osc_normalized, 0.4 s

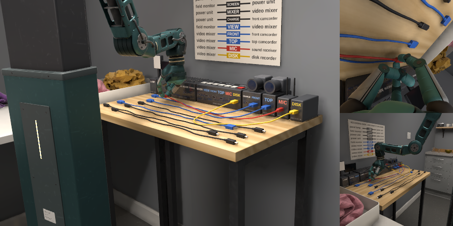R 503 86 31, 21 53 -82, 30 76 57, 20, tips 0 29 106, 11 7 154, -11 6 154. Base. Camera -724 -786 355, 79 55 -26, 56 -83 -5

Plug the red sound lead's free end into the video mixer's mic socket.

[-0.538, -0.069, 0.150, 0.008, 0.001, -0.070, 0.93, 0.000, 0.000, 0.000, 0.000, 0.000, 0.000, 0.000, 0.000, 0.000, 0.000, 0.000, 0.000]
